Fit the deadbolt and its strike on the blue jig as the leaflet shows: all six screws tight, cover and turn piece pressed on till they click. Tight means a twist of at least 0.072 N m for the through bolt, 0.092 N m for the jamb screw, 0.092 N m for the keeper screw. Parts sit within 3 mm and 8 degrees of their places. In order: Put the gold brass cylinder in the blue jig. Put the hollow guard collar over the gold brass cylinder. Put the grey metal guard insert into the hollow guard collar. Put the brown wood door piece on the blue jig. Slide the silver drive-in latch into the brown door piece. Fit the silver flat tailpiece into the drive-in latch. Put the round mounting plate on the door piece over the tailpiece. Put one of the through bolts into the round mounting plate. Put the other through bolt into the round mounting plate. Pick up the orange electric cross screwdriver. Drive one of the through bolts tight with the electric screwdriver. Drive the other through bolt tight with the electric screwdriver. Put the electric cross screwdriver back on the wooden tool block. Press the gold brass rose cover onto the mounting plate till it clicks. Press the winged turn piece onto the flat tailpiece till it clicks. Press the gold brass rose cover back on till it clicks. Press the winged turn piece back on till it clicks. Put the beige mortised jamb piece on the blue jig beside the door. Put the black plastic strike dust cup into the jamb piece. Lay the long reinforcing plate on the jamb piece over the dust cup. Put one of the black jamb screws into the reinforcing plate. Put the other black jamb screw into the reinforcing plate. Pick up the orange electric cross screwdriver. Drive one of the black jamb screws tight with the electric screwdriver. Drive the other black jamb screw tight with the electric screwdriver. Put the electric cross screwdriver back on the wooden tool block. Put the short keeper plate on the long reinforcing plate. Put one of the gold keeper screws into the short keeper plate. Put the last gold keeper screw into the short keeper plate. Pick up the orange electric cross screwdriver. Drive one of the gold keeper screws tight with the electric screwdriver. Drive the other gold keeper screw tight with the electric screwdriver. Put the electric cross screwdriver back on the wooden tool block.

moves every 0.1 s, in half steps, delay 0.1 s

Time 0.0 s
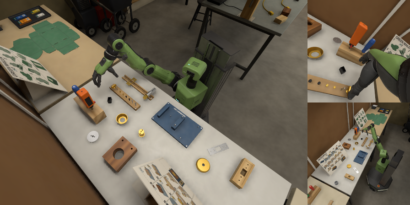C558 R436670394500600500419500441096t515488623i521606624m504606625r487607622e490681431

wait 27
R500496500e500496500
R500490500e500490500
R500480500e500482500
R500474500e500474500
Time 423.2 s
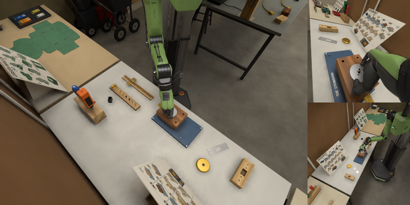C558 R525683351519598497496498400032t516514609i515579611m506544574r490540566e504647448

Rt500505501i501494499
Rm500500497r500500497
Rt500506499m500500497r500500497
Rt501509495i501496496m500500497r500500497
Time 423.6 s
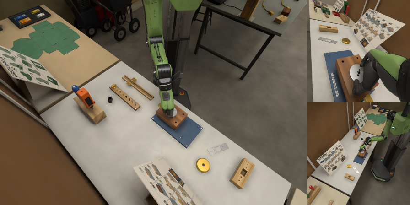C558 R525683351519598497496498400029t515515611i516574610m506544571r490540563e504647448

Ri501496496m500500497r500500497
Rm500500497r500501497
Rm500500497r500501497
Rm500500497
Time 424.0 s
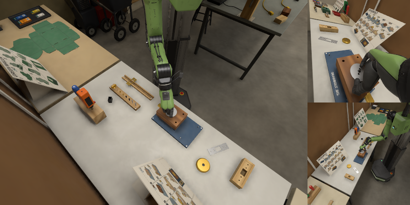C558 R525683352519598498496498400025t516517608i517570606m506544566r490541558e504647448

Rm500500497r500501498
Rm500501498
Rm500501498r500501499
Rr500501499
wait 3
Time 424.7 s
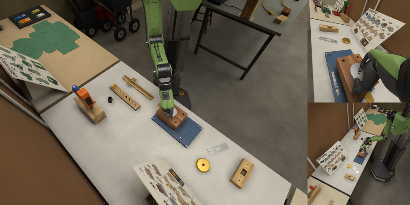C558 R525683352519598498496498400024t516518608i517570606m506545562r490543555e504647449

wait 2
R501496489499496503500
R503496489500490506500
R503496489499486511500
R505496488500482513500
R505498488498480513500
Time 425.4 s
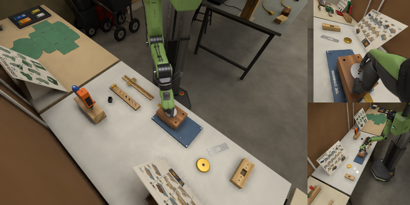C558 R525683352515599499502499400024t516518608i517570606m506545562r490543555e504647448

R503498489497478516500
R503496489497476516500
R505496488497476516500
R505498490497476516500
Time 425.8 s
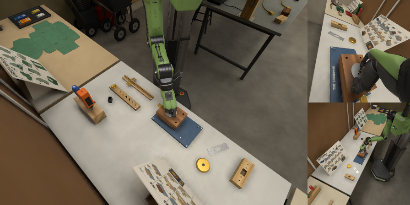C558 R525683352503600499520499402025t519518608i517570606m506545562r490543555e506647446

R503498491494476514500t497506497
R501498491494478514500
R501498491493480513500
R501498491495482512500
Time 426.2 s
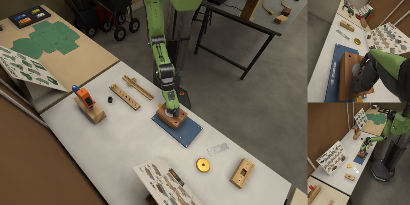C558 R525683352493600496535499406024t521518608i517570606m506545562r490543555e507647446

R503498489497486509500
R503498489497492505500
hold
hold
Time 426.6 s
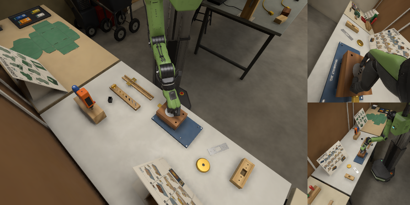C558 R525683352488599493542499409024t521518608i517570606m506545562r490543555e507647447

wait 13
Rt498505498
Rt497503500i499502503m500500502r500500502
R503494489t497498503i498508506m500499506r500499505
R503492489t493494505i498512508m500499511r500496507
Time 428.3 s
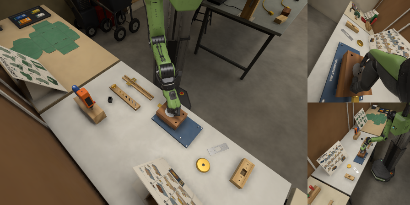C558 R525683352488599493542499409025t522518609i517571608m506545564r490543556e508647446

Rt492493505i499511506r500497507
Rt493494503r500499506
Rt496496502i500502501m500500502
Rt499500500
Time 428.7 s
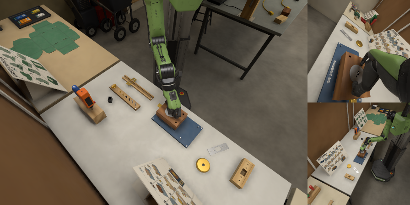C558 R525682350488599493542498409038t515510614i515583615m506544573r490539564e508646446

Rt501501500
hold
hold
hold
hold
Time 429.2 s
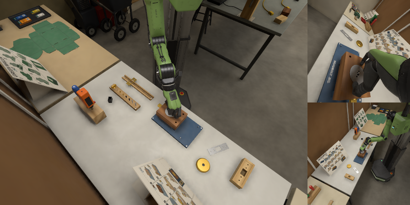C558 R525682351488599493542498409039t515510614i515584615m506544574r490540566e508646446

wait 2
R500500500501506496500t500502500i500498500
R498498501503512491500t500506499i500494499m500500498r500500499
R498498501505516490500t500502500i500498500m500500499r500501500
R497498499505518490500t501506499i501495499m500500498r500500498
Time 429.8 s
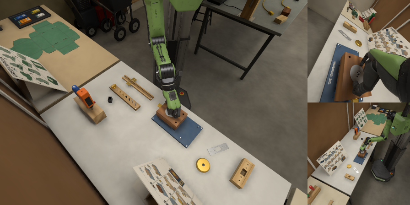C558 R525682351492600495537498407033t515513614i515580615m506544573r490540566e507647446

R497498497505518488500t501509499i501492498m500500497r500500497
R496498499503518489500i501491498r500500497
R497498497503518489500t500506499i500497499m500500497r500500497
R497498497503518489500t500496498i499509500m500500504r500500503
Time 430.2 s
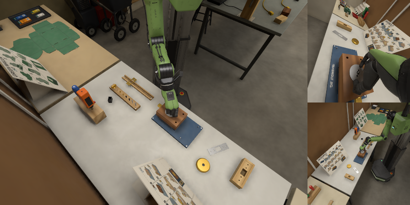C558 R524682351500600499525499403027t515516614i516572613m506544570r490540563e506647445

R498498494502520487500t501494497
R499500496502520487500
R498502501504520486500t500498500
R497502503502522487500
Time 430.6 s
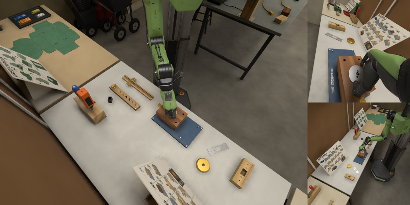C558 R525682351510600501509500400037t515511611i515581613m506544574r490540566e505647445

R497502503501522485500t500501501
R498502501500520487500t500501500
R499502498499512492500
R500504500
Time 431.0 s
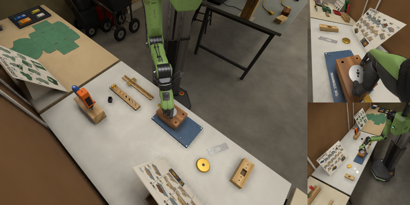C558 R524682351519598499496500400036t515512612i515581613m506544574r490540566e504647447

R498506501
R498506501
hold
hold
R500504500t501505495i501496495
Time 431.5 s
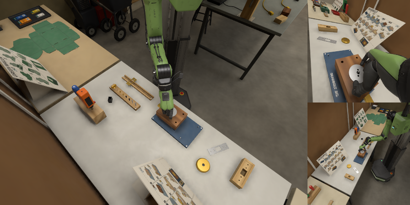C558 R524683351519598499495500400036t516512612i515582613m506544574r490540566e504647447

hold
R500504500t500503497i500501500
R502502499500500500500t499501502i500496502m500500499
Rt498504502i500493501m500500497r500500498
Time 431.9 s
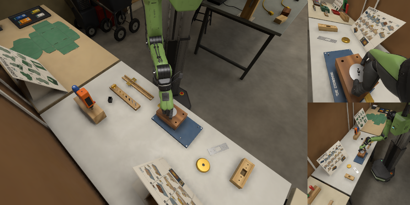C558 R524683351519598499495500400034t516514609i515582611m506544574r490540566e504647447

Rt499506501i501491499r500500497
Rt500507500m500500497
Rt500508499m500500497r500500497
Rm500500497r500500497
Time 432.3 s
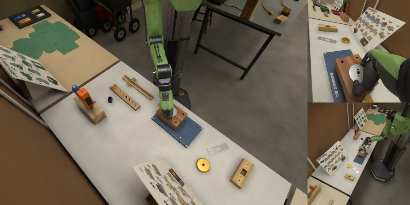C558 R524683351519598499495500400034t515513611i515580611m506544571r490540563e504647447

Rm500500497
Rm500500497r500501497
hold
Rm500500497r500501497
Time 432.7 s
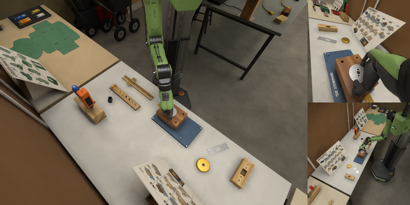C558 R524683351519598499495500400034t515513611i515580611m506544567r490541559e504647447

hold
R501504502501496504500
R503504501502490508500m500501498r500501499
R502504499501486510500
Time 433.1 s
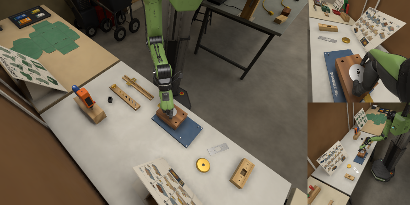C558 R524683351517599500499500400034t516513611i515580611m506544564r490542557e504647447

R504502499501486510500
R504502499501486510500
R504502499499484511500
R503502501499484511500
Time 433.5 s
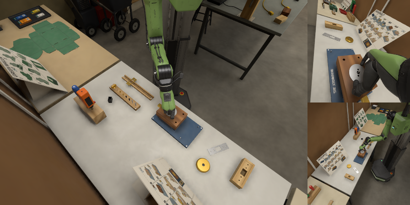C558 R524683351511599501508500400034t516513611i515580611m506545563r490543556e505647446

R503502501499484511500
R504502501499482511500
R504502501499482511500
R502504499497482511500
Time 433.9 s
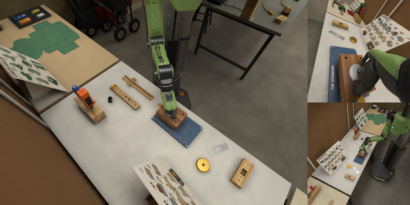C558 R524683351502600501521501402034t516513611i515580611m506545563r490543556e506647445

R502504499497482511500
R503504501497482511500
R503504501497484511500
R503504501497484509500
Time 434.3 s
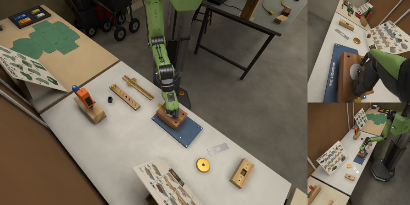C558 R524683351494600498533500406034t516513611i515580611m506545563r490543556e507646445

R503504501497484511500
R503502501497484511500
R501502502495484510500
R501502502496490508500
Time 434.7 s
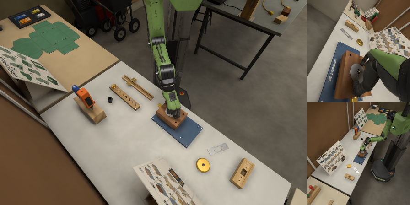C558 R524683351487599494543500410034t516513611i515580611m506545563r490543556e507646445

hold
hold
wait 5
R502502499501498502500
R503502501
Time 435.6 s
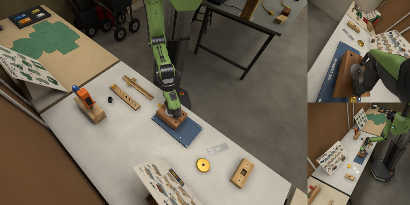C558 R524683351486599493545500411034t516513611i515580611m506545563r490543556e508646445

R503502501501496502500
R501502502
hold
R501502502500500500500
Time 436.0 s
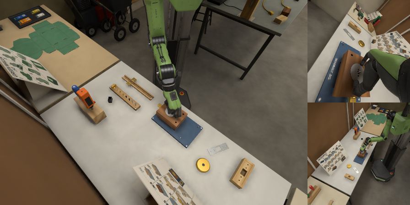C558 R524683351485599493547501412034t515513611i515580611m506545563r490543556e508646445

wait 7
Rt501504499i501496499
R501498502t500501500i500499500
R499496503t500499502i500501502
Rt500497505i500503505
R500494500
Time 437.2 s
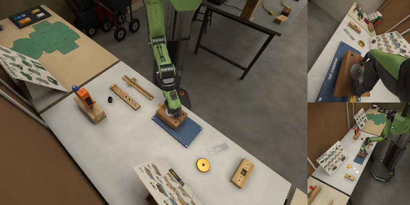C558 R524683351485599493547501412034t515513611i515581612m506545563r490543556e508646446

R499494498
R499496498t500499501
R499496498
Rm500499505r500499504
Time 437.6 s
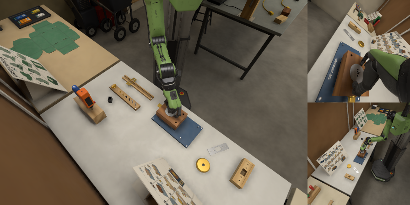C558 R524682351485599493547501412039t515510616i515584616m506545563r490543556e508646446

Rm500498507r500499505
Rm500498507r500499505
Rt500499499i500501500m500500506r500499505
R501498497m500501504r500499505
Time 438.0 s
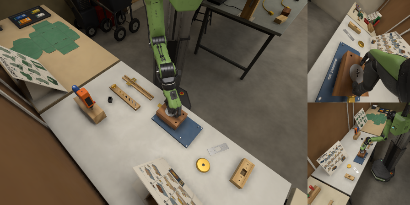C558 R524682351485599493547501412038t515510616i515584616m506543570r490541562e508646445

R502492499t500499500m500501503
R501484502499504498500
R499478503500508494500
R496476501504512492500
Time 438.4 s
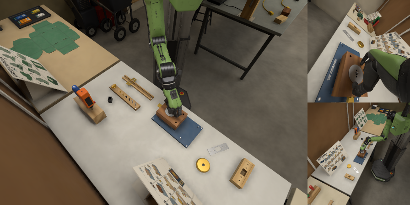C558 R524679351486599493546500411040t515509616i515584616m506544574r490541566e508646445

R496476499504514492500
R496480499503514491500
R494482500503516491500
R492484502504516492500
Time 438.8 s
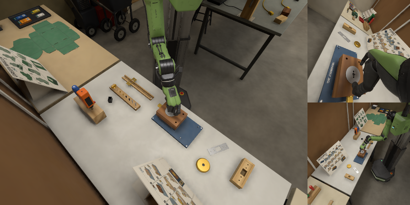C558 R524675352492600496537500407040t515509616i515584616m506544574r490541566e507646444

R489484504502516493500
R487484504502516493500
R487484506502516493500
R487484504502514493500
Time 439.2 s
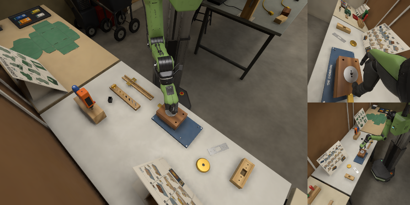C558 R522672352497600499527500404040t515509616i515584616m506544574r490541566e505646444

R487486506503512495500
R487486504501508497500
hold
R496498501500502500500
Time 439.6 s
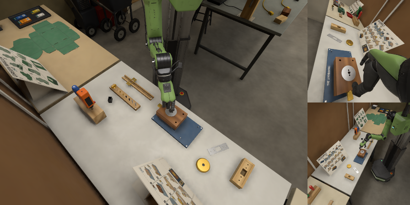C558 R519669354500600500518500402040t515509616i515584616m506544574r490541566e503647444

hold
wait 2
Rt501498502i500503503
Rt501492506i499510507
Rt501485508i500513508
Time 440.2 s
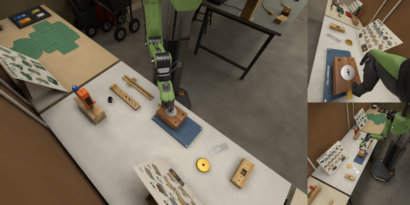C558 R519668354500600500518500402043t515508617i515587618m506544574r490541566e503647444

Rt495483505i501513505
Rt499488501
Ri500506499
Rt502497500i500503499
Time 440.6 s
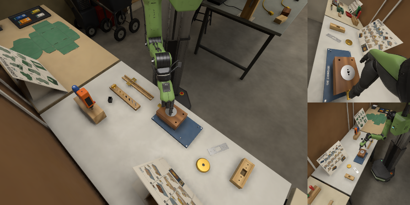C558 R519668354500600500518500402069t514490623i515603625m506544574r490541566e503647444

hold
hold
R492502502500502500500t500504501i500497501
R482504508500506500500t500513502i500488502
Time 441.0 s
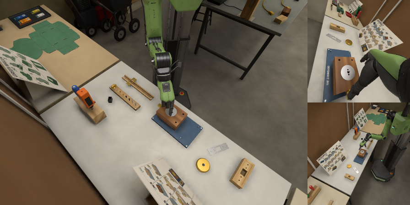C558 R519669354500600500517500401071t515488623i515605624m506544574r490541566e502647444

R465508515500514500500t500515501i500484501
R450512520500520500500i500487500
R437514526500524500500t500506500i500490500
R427516529500526500500i500487500
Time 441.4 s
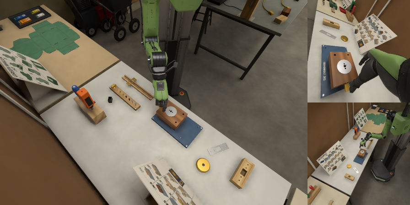C558 R509671358501600500504500400046t515504626i515587625m506544574r490541566e494647449

R424516531501528502500t500502498i500488500
R423514529500528500500t500509500i500488500
R422518527500528500500t500511500i500488500
R424524526500528500500t500511500i500489500
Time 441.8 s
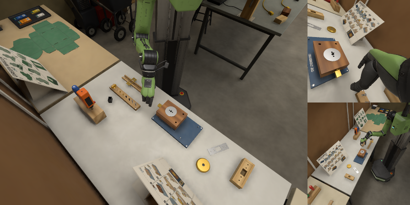C558 R493674364500600500484500401031t515511625i515571626m506544574r490541566e478646456

R429530522500526500500t500510500i500494500
R433536519501522502500t500510500i500497500
R445542518501516502500t500511500
R455542516500510500500t500503499i500495499
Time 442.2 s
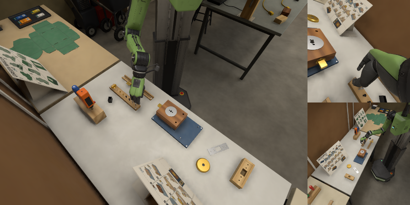C558 R480682368500600500469500405016t515524625i515565626m506544574r490541566e467642462

R468534512500506500500t501513496i502485495m500500498r500500498
R479524507t500502499i500498499m499500500r500499500
Rt501512498i501493498m500500499r500500499
R496504501t501517495i502487495m500500497r500500497
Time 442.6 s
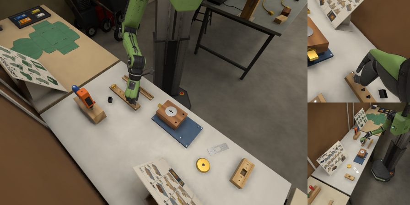C558 R475687370500600500466500406004t516532623i516557623m506544573r490540565e464640464

R500500500500500500500t502520493i503483492r500500497
Rt499491503i498513504m500500502r500500502
Rm500500502
Rm500500502
